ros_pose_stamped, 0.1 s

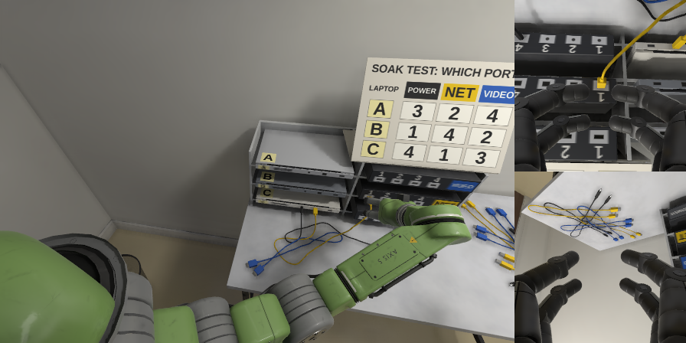R 498 -520 1110, 70 -26 -66, 34 94 0, 45, tips 18 -30 146, 18 31 146, -18 31 146, -18 -31 147. L 659 -121 989, 72 21 -67, -28 96 0, 20, tips 18 18 131, 18 -18 131, -18 -18 131, -18 18 131. Base. Head 25 41. Camera 110 32 1516, 68 32 -66, 42 -91 0
right_pose: {position: {x: 0.4982, y: -0.5196, z: 1.1100}, orientation: {x: 0.156, y: 0.899, z: -0.072, w: 0.403}}
right_gripper: {position: 0.0448}
right_thumb: {thumb_x: 0.0184, thumb_y: -0.0302, thumb_z: 0.1464}
right_index: {index_x: 0.0184, index_y: 0.0306, index_z: 0.1465}
right_middle: {middle_x: -0.0184, middle_y: 0.0306, middle_z: 0.1464}
right_ring: {ring_x: -0.0184, ring_y: -0.0306, ring_z: 0.1468}
left_pose: {position: {x: 0.6594, y: -0.1212, z: 0.9891}, orientation: {x: -0.127, y: 0.904, z: 0.058, w: 0.404}}
left_gripper: {position: 0.0205}
left_thumb: {thumb_x: 0.0185, thumb_y: 0.0181, thumb_z: 0.1305}
left_index: {index_x: 0.0184, index_y: -0.0183, index_z: 0.1308}
left_middle: {middle_x: -0.0184, middle_y: -0.0179, middle_z: 0.1305}
left_ring: {ring_x: -0.0184, ring_y: 0.0177, ring_z: 0.1306}
base: {forward: 0.0000, left: 0.0000, turn_left: 0.000}
head: {pan: 0.433, tilt: 0.722}

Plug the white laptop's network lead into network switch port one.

right_gripper: {position: 0.0447}
right_thumb: {thumb_x: 0.0184, thumb_y: -0.0298, thumb_z: 0.1467}
right_index: {index_x: 0.0184, index_y: 0.0304, index_z: 0.1465}
right_middle: {middle_x: -0.0184, middle_y: 0.0308, middle_z: 0.1462}
right_ring: {ring_x: -0.0184, ring_y: -0.0302, ring_z: 0.1472}
left_pose: {position: {x: 0.6679, y: -0.1177, z: 0.9784}, orientation: {x: -0.125, y: 0.903, z: 0.056, w: 0.406}}
left_gripper: {position: 0.0241}
left_thumb: {thumb_x: 0.0185, thumb_y: 0.0201, thumb_z: 0.1305}
left_index: {index_x: 0.0184, index_y: -0.0203, index_z: 0.1308}
left_middle: {middle_x: -0.0184, middle_y: -0.0189, middle_z: 0.1306}
left_ring: {ring_x: -0.0184, ring_y: 0.0197, ring_z: 0.1306}
base: {forward: 0.0002, left: 0.0000, turn_left: 0.000}
